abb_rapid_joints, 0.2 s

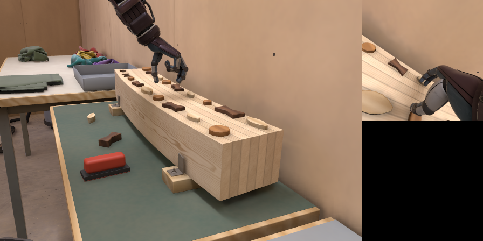R joints 43 97 -83 100 37 -37 90, 345 -559 956, -1 1 -100, 67 -74 -1, 49, tips 12 8 104, 20 70 105, 5 70 105, -9 33 56, -18 33 50. Torso joints 790. Base. Camera -414 -1040 1126, 82 47 -31, 50 -86 1
MoveAbsJ [43.0,96.7,-83.1,99.6,36.5,-37.2,90.5], vmax, fine, tool0;
g_MoveTo 49.1;
Set_thumb [12.3,8.4,104.2];
Set_index [20.1,70.1,105.5];
Set_middle [4.9,70.1,105.0];
Set_ring [-8.5,33.3,55.6];
Set_little [-17.7,33.1,49.7];
Set_torso [789.6];
Set_base [0.0,0.0,0.0];

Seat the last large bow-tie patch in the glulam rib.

MoveAbsJ [43.0,96.4,-83.1,99.0,36.8,-36.9,90.1], vmax, fine, tool0;
g_MoveTo 49.2;
Set_thumb [12.4,8.5,104.2];
Set_index [20.1,70.9,105.3];
Set_middle [5.2,70.7,105.3];
Set_little [-17.5,33.1,49.9];
Set_base [-24.9,37.5,-0.3];
